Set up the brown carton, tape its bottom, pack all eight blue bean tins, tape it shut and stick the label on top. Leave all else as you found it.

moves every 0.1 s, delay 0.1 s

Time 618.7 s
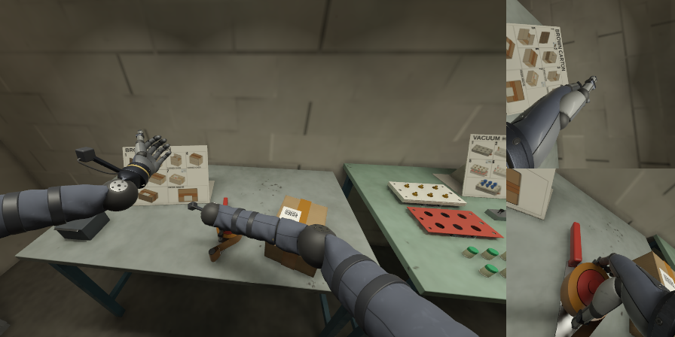C534 R477653369497600500541502591096t515483621i521604625m504601626r488599623l472598606e541593311 L435554378556463574566466433000t564404580i523420605m505416611r487422606l469432591e375544272 E497534

hold
hold
R500500500500500500500
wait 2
Rr501496501
Rt504516504i498483504m501488501r500498500
Rt500503501i500497501m500498500r500499500
Rt499499500i500500501m500501500r500501500l500501500
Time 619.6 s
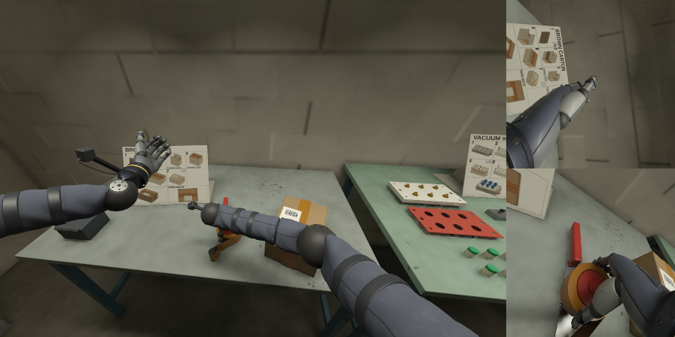C534 R477653369497600499541502591096t516483621i521605625m504601626r488599623l472598606e541593311 L435554378556463574566466433000t564404580i523420605m505416611r487422606l469432591e375544272 E497534

Rt497498499i500499500m500503500r500503500l500502499
Rt498498499i500501500m500504499r500504500l500503498
Rt498497498i500504498m500507497r500507498l500507496
Rt499493494i499513492m500513492r500516492l500513492
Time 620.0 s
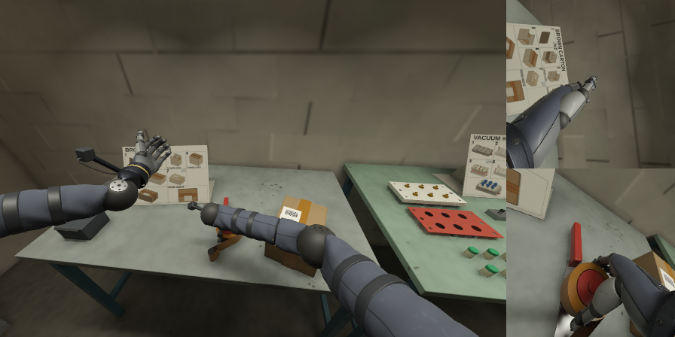C534 R477653369497600500541502591096t516479620i522607624m504604626r488602623l472598605e541593311 L435554378556463574566466433000t564404580i523420605m505416611r487422606l469432591e375544272 E497534

Rt503487490i499517488m500515490r500518489l498521484
Rt501490493i500513491m500512492r500513492
Rt500496496i500506495m500508494r500509494l499510491
R500495500t500501500
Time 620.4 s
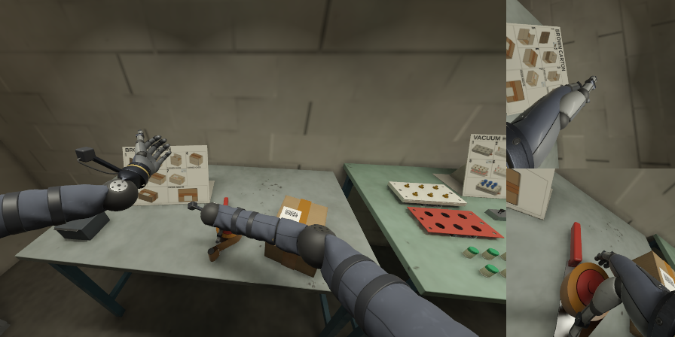C534 R477653369497600500541502591096t518468611i521623613m504620616r488620613l471616593e541593311 L435554378556463574566466433000t564404580i523420605m505416611r487422606l469432591e375544272 E497534

R500484500t498502501e504486507
R501474499m500501500e505480511
R501469499r500501499e505482509
R500469499e504485507
